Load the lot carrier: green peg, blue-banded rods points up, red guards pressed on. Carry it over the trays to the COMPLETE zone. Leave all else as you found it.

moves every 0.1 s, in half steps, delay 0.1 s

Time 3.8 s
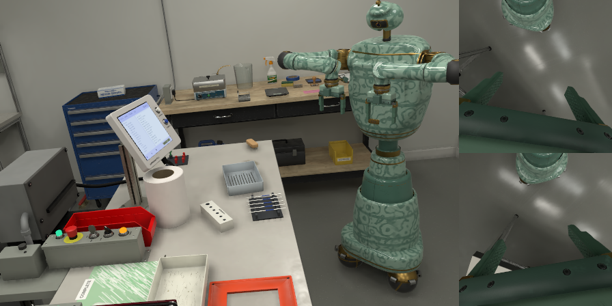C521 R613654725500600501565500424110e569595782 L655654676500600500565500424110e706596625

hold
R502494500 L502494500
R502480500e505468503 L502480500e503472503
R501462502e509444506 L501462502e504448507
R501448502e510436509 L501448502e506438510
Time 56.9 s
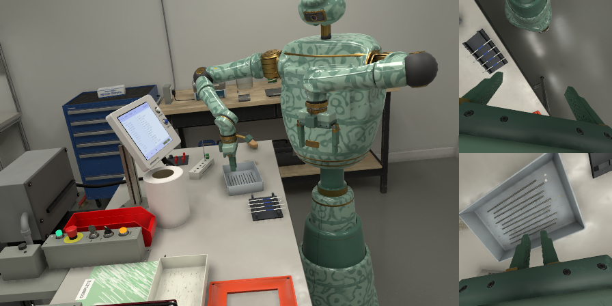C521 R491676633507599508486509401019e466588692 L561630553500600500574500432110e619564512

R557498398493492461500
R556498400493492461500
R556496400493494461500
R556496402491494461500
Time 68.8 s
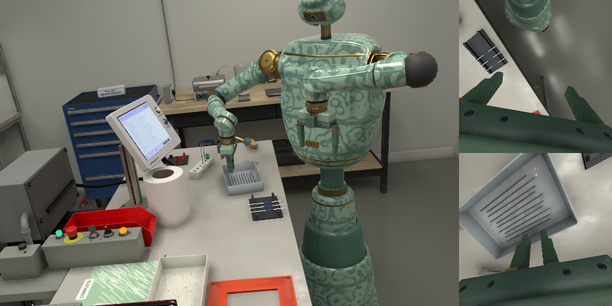C521 R488676630503599510481510402019e477616695 L561630553500600500574500432110e619564512

R560498403491490461500
R560496403491490461500
R560496403490492463500e520538416
R560496403490492463500e526536416
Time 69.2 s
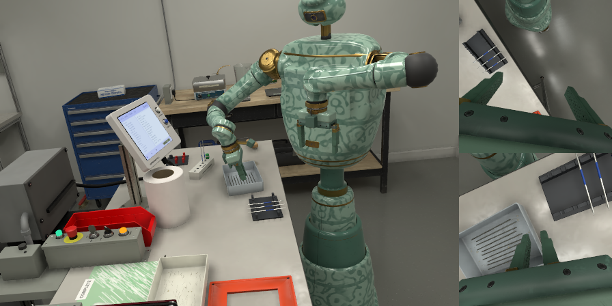C521 R501676609530595506490509401019e478624677 L561630553500600500574500432110e619564512

R559498405490492463500e531532413
R553508416492492463500e535528422
R545524430492492463500e542530434
R532540452491492467500
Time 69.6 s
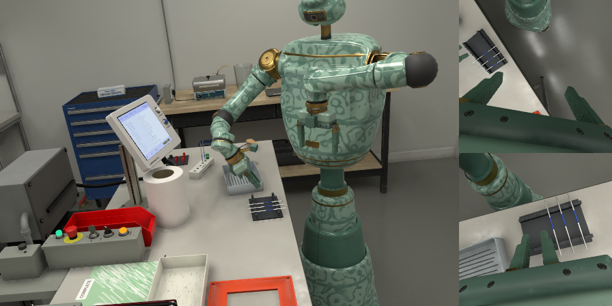C521 R513676589554584504499505400019e484630659 L561630553500600500574500432110e619564512

R518550475492494471500
R508542494494498480500
R501524502
hold
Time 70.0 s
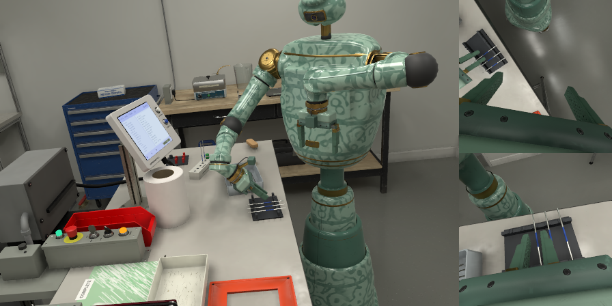C521 R518684582571571503504500400019e491635651 L561630553500600500574500432110e619564512

hold
hold
hold
R498514501
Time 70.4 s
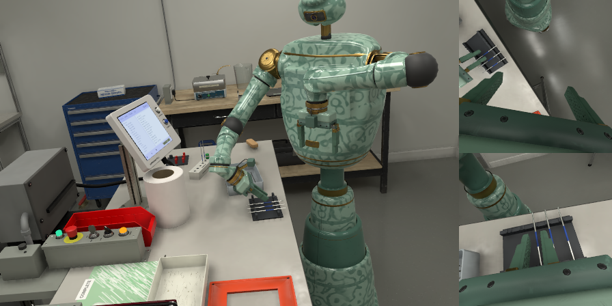C521 R518685582571570502504500400019e492636651 L561630553500600500574500432110e619564512

R496528501
R498532501500498500500
R500528500
R502518500
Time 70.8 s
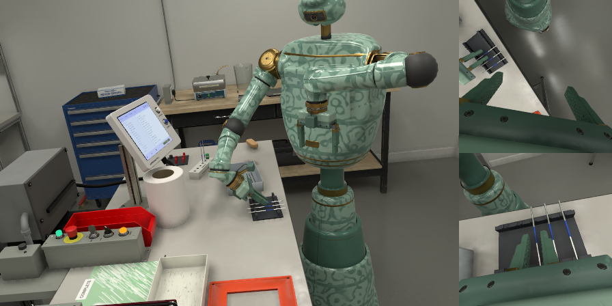C521 R517691583571570503505500400019e494637649 L561630553500600500574500432110e619564512

hold
hold
R500498500500502500481
hold
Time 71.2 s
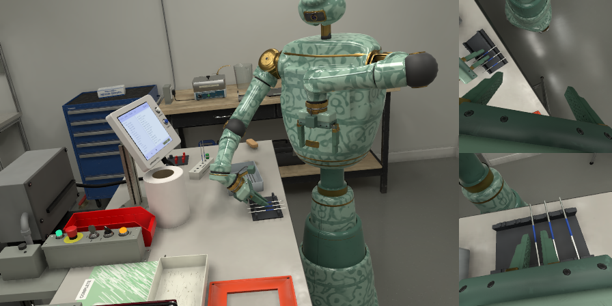C521 R517692583571570503504500400003e494637649 L561630553500600500574500432110e619564512

hold
hold
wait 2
R498472501501500506500
R498442501503502513500
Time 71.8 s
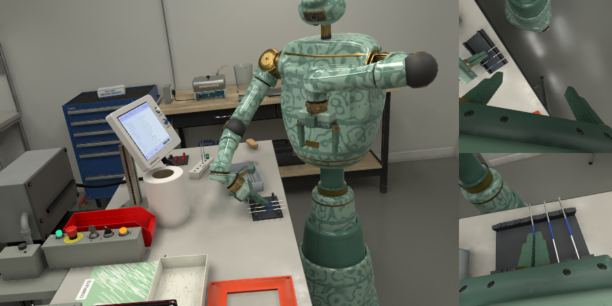C521 R517692583571571503504500400002e494637649 L561630553500600500574500432110e619564512

R493422504505506522500
R487420513508508529500e458468523
R475434537509508533500e456466537
R461456561510508535500e455464551
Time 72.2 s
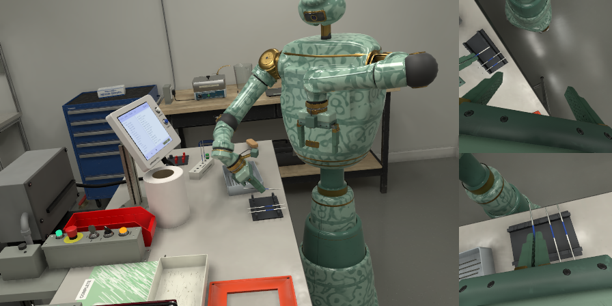C521 R515676584557582502499504400002e487632654 L561630553500600500574500432110e619564512

R448474580510510535500e457462568
R442482589508510535500e464462576
R441486595509508533500e469460579
R441488595511508533500e474458578
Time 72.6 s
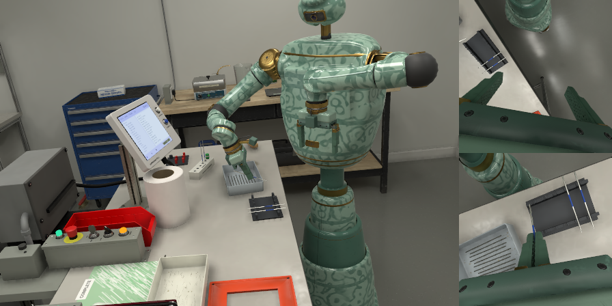C521 R504670601534594504490508401002e478625668 L561630553500600500574500432110e619564512

R441488595510510535500e480456575
R439486595510510537500e486454577
R438486597510510535500e492454576
R438486598510510535500
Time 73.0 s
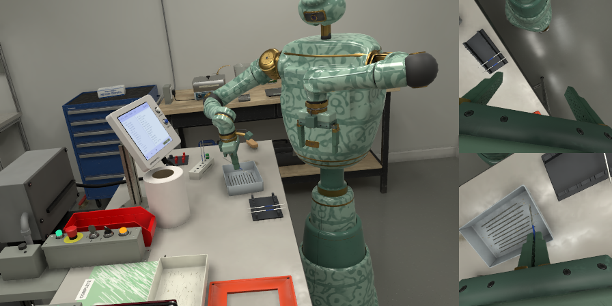C521 R492668621510599508481510402002e474615685 L561630553500600500574500432110e619564512

R438486597510510535500
R441484595510510535500
R440482597510510537500
R440482599510510537500
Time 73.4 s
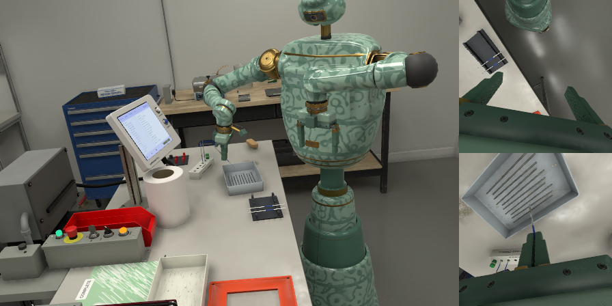C521 R479664641485598515471510405002e474604701 L561630553500600500574500432110e619564512

R440482597510510535500
R440482597510510535500
R441482595510510535500
R442488589508510537500
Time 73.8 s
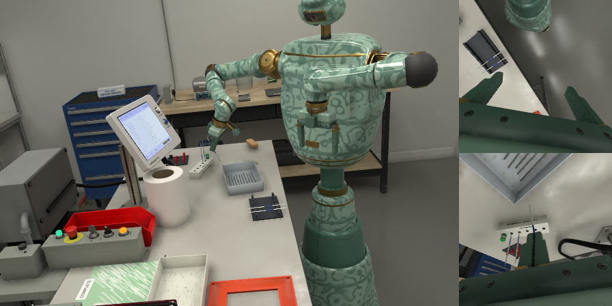C521 R465660664459588524461507408002e479586718 L561630553500600500574500432110e619564512

R437506578508510537500
R434524565508508535500
R440536546510508529500
R454536528507506522500
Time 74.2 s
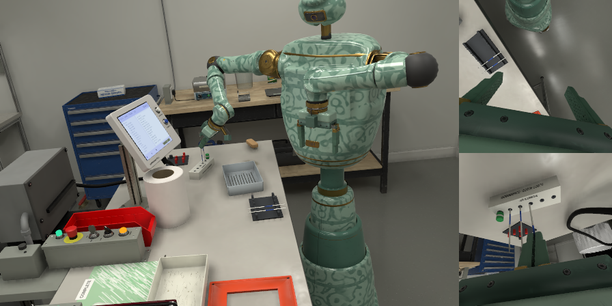C521 R453663676443576531455502411002e481582720 L561630553500600500574500432110e619564512

R474522513503502513500
hold
R502500500
hold
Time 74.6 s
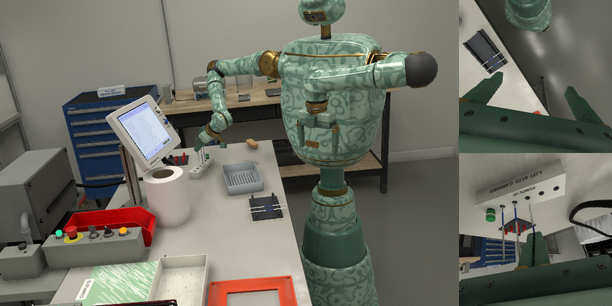C521 R448667679437571533453500412002e480586719 L561630553500600500574500432110e619564512

hold
R500504500
R502510500
R504512501
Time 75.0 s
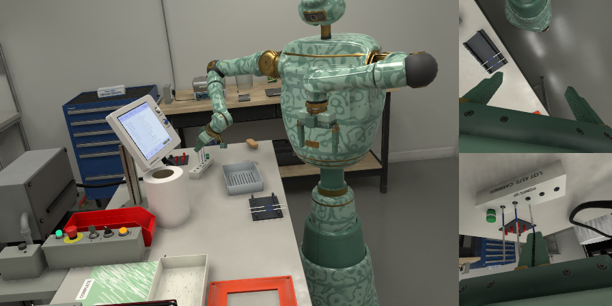C521 R448668679438571533453500412002e480587719 L561630553500600500574500432110e619564512

R504510501
R502510500
R500512500
R500512500
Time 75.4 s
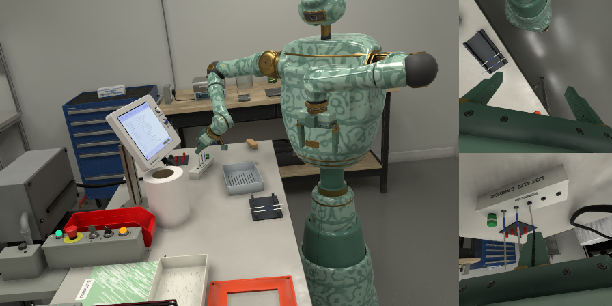C521 R449670679438571533453500412002e480588719 L561630553500600500574500432110e619564512

R502510500
R502510500
R500510500
R500510500
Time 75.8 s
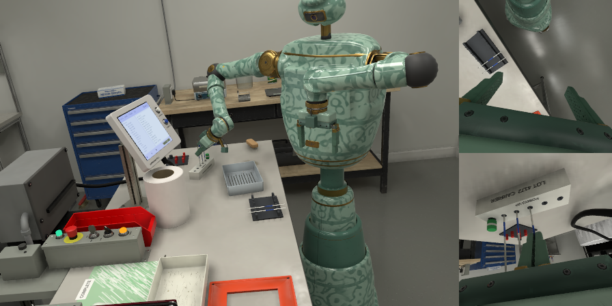C521 R449673679438571533453500412002e480590718 L561630553500600500574500432110e619564512

R500512500
R502512500
R502510500
R500510500
